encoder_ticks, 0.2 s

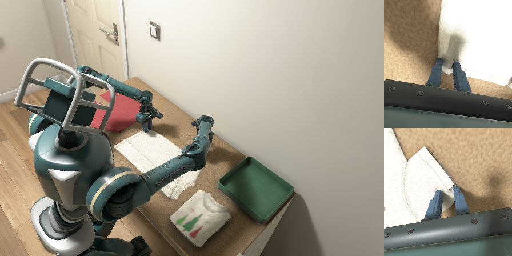R joints 89 8 -110 46 -76 75 -57, 606 -93 15, 1 1 -100, 100 5 1, 23. L joints 97 40 -115 89 -84 69 -39, 504 219 15, 1 -1 -100, -100 -5 -1, 22. Torso joints 332. Base. Camera -199 -705 1097, 56 48 -67, 71 -70 9
3060,2136,799,2567,1181,2897,1401,23,3148,2502,736,3066,1089,2828,1599,22,332,0,0,2048

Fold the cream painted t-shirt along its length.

3072,2148,778,2605,1196,2883,1419,14,3149,2507,733,3083,1084,2827,1610,14,331,0,0,2048
